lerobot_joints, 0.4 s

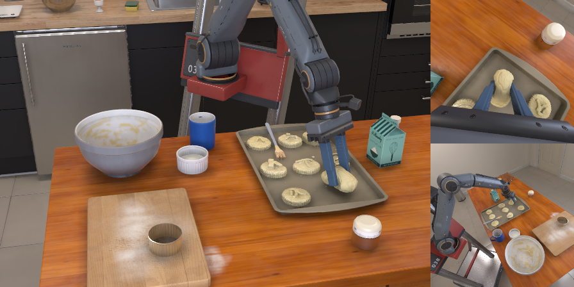R joints -58 32 94 10 35 -24, 422 617 38, 10 33 -94, 96 -27 0, 42. Torso joints 555. Camera 1646 1044 798, -74 -49 -46, -56 83 0
{"j1.pos": -57.8, "j2.pos": 32.1, "j3.pos": 94.1, "j4.pos": 9.8, "j5.pos": 34.7, "j6.pos": -23.9, "grip.pos": 33, "t1.pos": 555.0}

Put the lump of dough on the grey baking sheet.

{"j1.pos": -57.7, "j2.pos": 33.5, "j3.pos": 94.5, "j4.pos": 10.8, "j5.pos": 32.9, "j6.pos": -24.9, "grip.pos": 33, "t1.pos": 555.0}
